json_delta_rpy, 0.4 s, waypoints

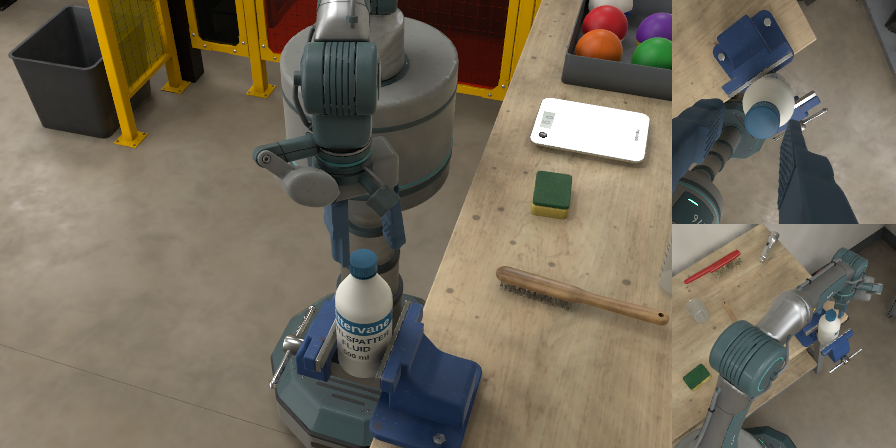R 615 179 285, 0 0 -100, 65 -76 0, 54. Camera 1278 435 980, -68 -28 -67, -35 94 -3

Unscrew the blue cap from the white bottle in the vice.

{"arm": {"position": {"x": -1.8, "y": 2.0, "z": -23.9}, "rotation": {"roll": 0.4, "pitch": 0.2, "yaw": 0.0}, "grip": 0.13}}
